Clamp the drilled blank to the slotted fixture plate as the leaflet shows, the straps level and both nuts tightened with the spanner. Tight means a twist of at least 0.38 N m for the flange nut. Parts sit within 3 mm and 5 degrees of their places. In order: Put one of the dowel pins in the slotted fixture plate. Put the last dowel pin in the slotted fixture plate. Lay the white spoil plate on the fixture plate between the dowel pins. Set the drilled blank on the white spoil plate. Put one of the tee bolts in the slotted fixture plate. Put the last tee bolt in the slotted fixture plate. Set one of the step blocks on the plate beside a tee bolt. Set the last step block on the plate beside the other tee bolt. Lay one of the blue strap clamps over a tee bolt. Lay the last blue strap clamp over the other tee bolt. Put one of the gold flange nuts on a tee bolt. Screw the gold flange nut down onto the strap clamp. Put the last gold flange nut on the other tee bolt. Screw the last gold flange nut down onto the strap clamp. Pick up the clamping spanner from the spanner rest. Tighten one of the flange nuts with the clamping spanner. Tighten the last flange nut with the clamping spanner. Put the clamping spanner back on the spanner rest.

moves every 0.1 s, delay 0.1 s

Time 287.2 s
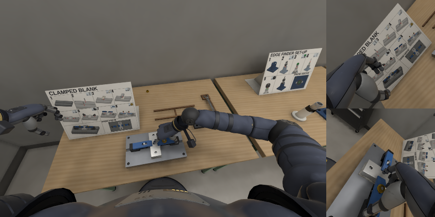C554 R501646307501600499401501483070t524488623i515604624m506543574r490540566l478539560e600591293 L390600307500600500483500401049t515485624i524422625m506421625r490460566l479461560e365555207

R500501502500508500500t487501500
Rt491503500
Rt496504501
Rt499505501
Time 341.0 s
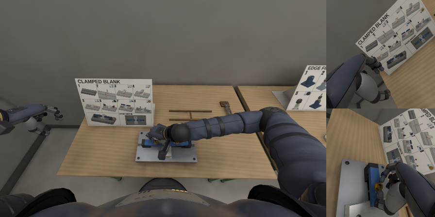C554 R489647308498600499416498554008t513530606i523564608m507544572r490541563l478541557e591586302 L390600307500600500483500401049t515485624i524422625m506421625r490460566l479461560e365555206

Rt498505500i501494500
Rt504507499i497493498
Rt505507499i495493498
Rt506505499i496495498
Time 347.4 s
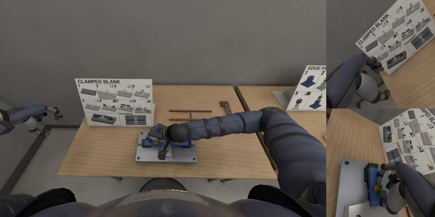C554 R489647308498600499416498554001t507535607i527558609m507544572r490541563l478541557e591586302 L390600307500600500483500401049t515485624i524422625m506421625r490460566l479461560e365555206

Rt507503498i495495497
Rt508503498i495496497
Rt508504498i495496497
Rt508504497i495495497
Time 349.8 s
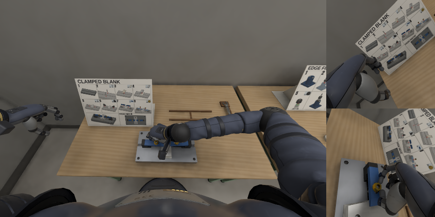C554 R490647309498600499416498555002t511535606i522559609m507544572r490541563l478541557e591586302 L390600307500600500483500401049t515485624i524422625m506421625r490460566l479461560e365555206

hold
Rt505498500i498502500
Rt505497500i499505501
Rt505496500i499507501
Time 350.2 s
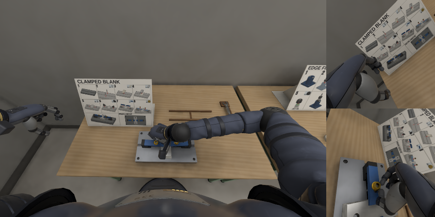C554 R490648309498600499416499555002t514534606i518558608m507544572r490541563l478541557e591586302 L390600307500600500483500401049t515485624i524422625m506421625r490460566l479461560e365555206

Rt503497500i501505501
Rt496499500i505502500
Rt490501500i509498500 L500500500
Rt488503500i510496500
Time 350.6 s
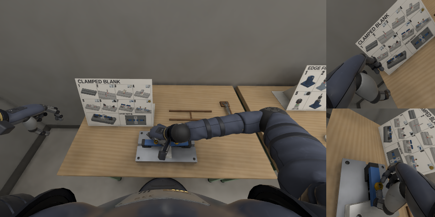C554 R490647308498600499416498554009t517530606i519564609m507544572r490541563l478541557e591586302 L390600307500600500483500401049t515485624i524422625m506421625r490460566l479461560e365555206

Rt492503500i506495500
Rt498505500i501494499
Rt503507499i497493498
Rt505507499i496493498
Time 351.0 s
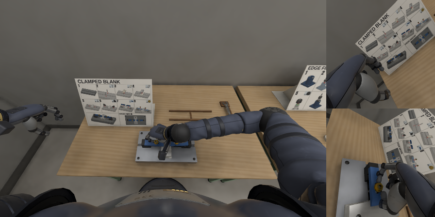C554 R489647308498600499416498554003t506533606i529559609m507544572r490541563l478541557e591586302 L390600307500600500483500401049t515485624i524422625m506421625r490460566l479461560e365555206

Rt506505499
Ri496495497
Rt507504498i495495497
Rt507503497i494495496
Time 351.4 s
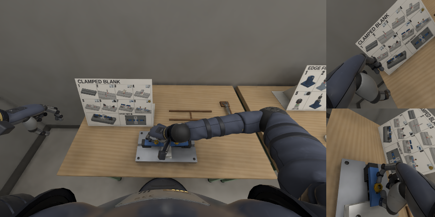C554 R489647308498600499416498554001t507535607i527559610m507544572r490541563l478541557e591586302 L390600307500600500483500401049t515485624i524422625m506421625r490460566l479461560e365555206

Rt508503497i495495496
Rt508504497i495495496
Rt508504497i496495497
Rt508504498
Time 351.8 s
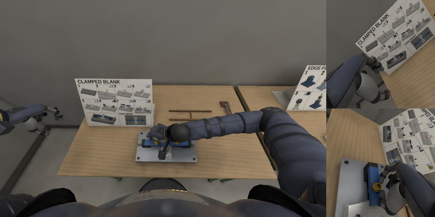C554 R490647309498600499416499555003t512534607i520560609m507544572r490541563l478541557e591586302 L390600307500600500483500401049t515485624i524422625m506421625r490460566l479461560e365555206

R498500497
Rt505498500i499503500
Rt505497500i499506501
Rt503497499i499506500
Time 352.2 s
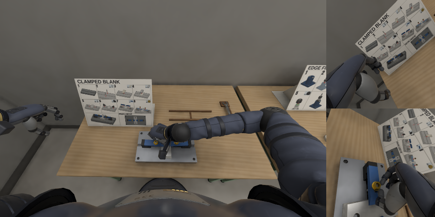C554 R490648309498600499416499554005t515532607i518560608m507544572r490541563l478541557e591586302 L390600307500600500483500401049t515485624i524422625m506421625r490460566l479461560e365555206

Rt498498499i503503500
Rt492500500i508499500
Rt489502500i511496500
Rt490503501i508495500
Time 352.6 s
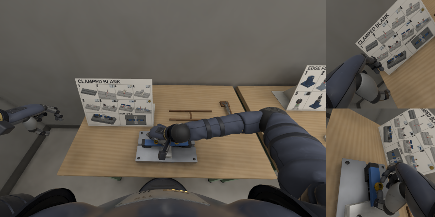C554 R490648308498600499416498554009t515530606i521564609m507544572r490541563l478541557e591586302 L390600307500600500483500401049t515485624i524422625m506421625r490460566l479461560e365555206

Rt495504500i503495499
Rt501506499i498494498
Rt505508498i496493498
Rt506505499
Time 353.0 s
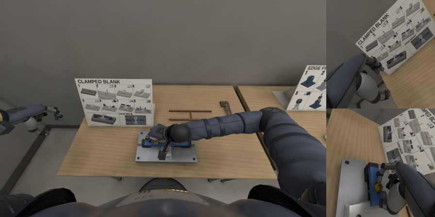C554 R489648308498600499416498554002t506534606i528558608m507544572r490541563l478541557e591586302 L390600307500600500483500401049t515485624i524422625m506421625r490460566l479461560e365555206

Ri496495498
Rt506503498
Rt506503498i495495497
Rt507502498i495496497
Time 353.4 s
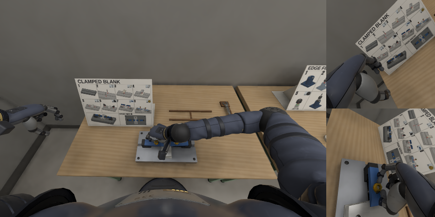C554 R489647308498600499416498554001t508536606i526559609m507544572r490541563l478541557e591586302 L390600307500600500483500401049t515485624i524422625m506421625r490460566l479461560e365555206

Rt508502498i495496497
Rt508503498i496496497
Rt508503498i497496498
Rt507503499
